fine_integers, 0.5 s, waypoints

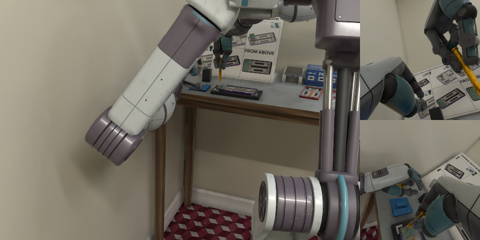R 587 259 938, 8 2 -100, 82 57 8, 0, tips 24 46 153, 26 70 155, 9 56 79. L 672 354 903, 88 -31 -36, -41 -10 -91, 0, tips 22 -45 154, 25 -71 155, 9 -54 93. Base. Camera -817 214 1254, 92 13 -37, 15 -99 3
58725,25887,93773,14202,27285,851,0,2378,4649,15320,2621,6955,15517,908,5554,7867,67218,35447,90274,-14853,16525,-13426,0,2200,-4530,15369,2465,-7084,15502,864,-5449,9263,0,0,0

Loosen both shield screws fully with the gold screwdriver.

58989,25819,94008,9422,29456,1015,0,2716,6516,14653,2731,5051,14810,909,5559,7928,67267,35476,90243,-14863,16522,-13421,58,2184,-4540,15368,2442,-7085,15561,864,-5510,9275,1,12,-1
